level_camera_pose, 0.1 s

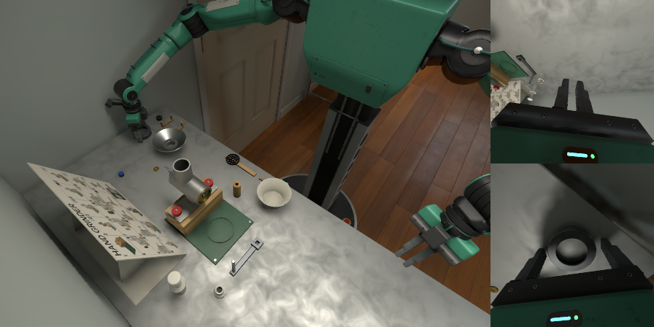R -433 849 869, 0 100 0, -10 0 99, 98. L 365 601 230, -43 89 -17, 42 3 -91, 13. Base. Camera 864, 1 77 63, 100 -2 0
R392712467500600500490500599098 L591650307457589483542503409013 B500500500

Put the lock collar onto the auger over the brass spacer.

R392712467500600500490500600058
